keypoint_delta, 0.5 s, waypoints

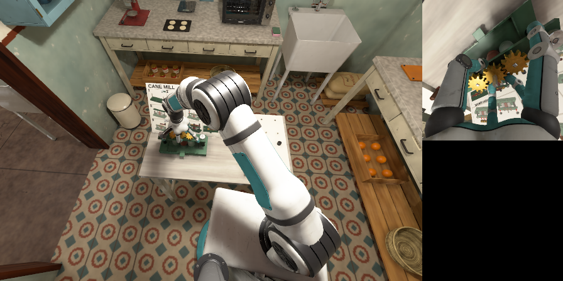R -155 816 498, 0 100 2, 6 -2 100, 46, tips 0 -27 146, 89 -29 145, 20 27 146, -20 26 147, -89 -29 145. Base. Camera 926, 0 87 50, 100 0 0

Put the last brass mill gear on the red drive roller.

R500483500499501483501500516t500490500i521493486m504506500r497506500l481494488 B500500500
